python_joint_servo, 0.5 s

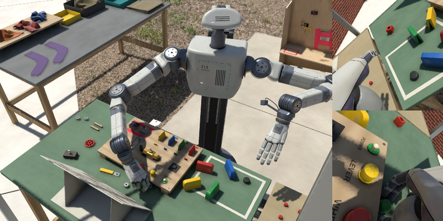R joints 64 43 -68 70 93 -57 -39, 656 -235 859, 0 0 -100, 56 83 0, 33, tips 15 23 124, 24 71 125, 6 71 125, -10 40 66, -22 39 59. L joints 38 83 -31 132 74 -65 28, 442 298 1007, 0 0 -100, -94 35 0, 96, tips 17 31 114, 27 -143 97, 4 -154 102, -18 -145 97, -38 -123 85. Torso joints 682. Base. Camera 1415 121 2013, -73 -21 -65, -26 97 -3
right.servo_j([1.120, 0.744, -1.181, 1.221, 1.623, -0.992, -0.674])
right.gripper.move(0.033)
right.move_thumb(0.015, 0.023, 0.124)
right.move_index(0.024, 0.071, 0.125)
right.move_middle(0.006, 0.071, 0.125)
right.move_ring(-0.010, 0.040, 0.066)
right.move_little(-0.022, 0.039, 0.059)
left.servo_j([0.665, 1.454, -0.548, 2.305, 1.289, -1.140, 0.489])
left.gripper.move(0.096)
left.move_thumb(0.017, 0.031, 0.114)
left.move_index(0.027, -0.143, 0.097)
left.move_middle(0.004, -0.154, 0.102)
left.move_ring(-0.018, -0.145, 0.097)
left.move_little(-0.038, -0.123, 0.085)
torso.move(0.682)
base.move(0.000, 0.000, 0.000)

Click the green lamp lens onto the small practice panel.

right.servo_j([1.116, 0.745, -1.182, 1.224, 1.620, -0.988, -0.674])
right.gripper.move(0.023)
right.move_thumb(0.015, 0.028, 0.124)
right.move_index(0.024, 0.067, 0.125)
right.move_middle(0.006, 0.066, 0.125)
left.move_thumb(0.018, 0.032, 0.114)
left.move_little(-0.038, -0.124, 0.084)
